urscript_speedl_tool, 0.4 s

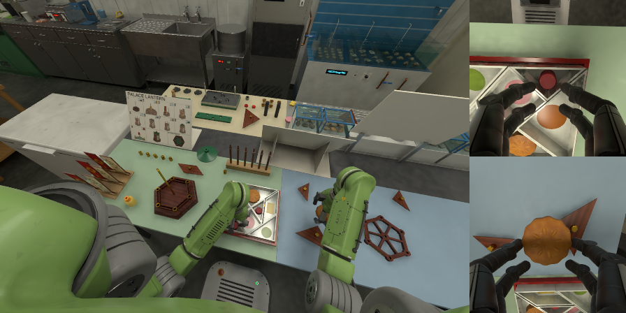R 355 688 238, 0 100 0, -23 0 -97, 66, tips 19 -42 147, 18 40 147, -18 35 146, -18 -35 146. L 3 746 226, 0 100 0, -97 0 23, 35, tips 18 26 147, 18 -25 146, -18 -26 147, -18 25 147. Base. Camera 1657, 0 79 61, 100 0 0

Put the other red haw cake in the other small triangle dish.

speedl(in_tool([-0.146, 0.012, -0.004, 0.00, 0.00, 0.00]), a=5) # right
rq_move(151) # right
set_thumb([0.000, 0.000, 0.000]) # right
set_index([0.000, 0.000, 0.000]) # right
set_middle([0.000, 0.000, 0.000]) # right
set_ring([0.000, 0.000, 0.000]) # right
speedl(in_tool([-0.005, 0.017, -0.086, 0.00, 0.00, 0.00]), a=5) # left
rq_move(185) # left
set_thumb([0.000, 0.000, 0.000]) # left
set_index([0.000, 0.000, 0.000]) # left
set_middle([0.000, 0.000, 0.000]) # left
set_ring([0.000, 0.000, 0.000]) # left
set_base([0.000, 0.000, 0.000])
